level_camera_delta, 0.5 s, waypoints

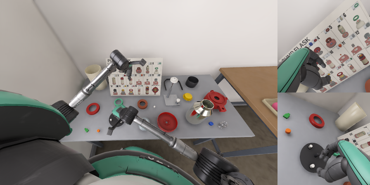R -133 568 235, 0 100 3, -72 -2 70, 23, tips 15 28 124, 24 66 125, 7 66 125, -10 40 66, -21 39 59. L -68 419 460, 0 100 0, -5 0 -100, 12, tips 15 -28 125, 15 -66 125, 6 -44 74, -10 -40 66, -22 -39 59. Base. Head 19 48. Camera 1343, -2 79 61, 100 2 0

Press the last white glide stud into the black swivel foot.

R675500584498564500503t500497500i500502500m500502500r500500500l500500500 L500500500500500500499t500499499i500500500m500500500l500500500 B500500500
